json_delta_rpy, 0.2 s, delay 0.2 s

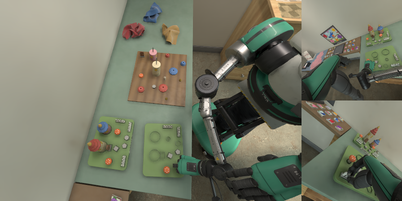R 561 120 48, 7 -4 -100, 87 -49 8, 2, tips 15 38 125, 24 54 126, 6 56 125, -10 43 56, -22 41 51. L 438 153 361, 0 0 -100, -100 0 0, 96, tips 15 12 123, 21 -106 124, 4 -106 125, -13 -107 122, -28 -104 102. Base. Camera 655 30 797, -12 -37 -92, -92 39 -3

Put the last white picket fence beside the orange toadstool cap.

{"right": {"grip": 0.14, "thumb": {"thumb_x": -0.1, "thumb_y": -3.5, "thumb_z": 0.1}, "index": {"index_x": -0.1, "index_y": 5.0, "index_z": 0.1}, "middle": {"middle_x": 0.0, "middle_y": 3.1, "middle_z": 0.2}, "ring": {"ring_x": 0.1, "ring_y": -2.2, "ring_z": 2.6}, "little": {"little_x": 0.1, "little_y": -1.5, "little_z": 3.1}}}
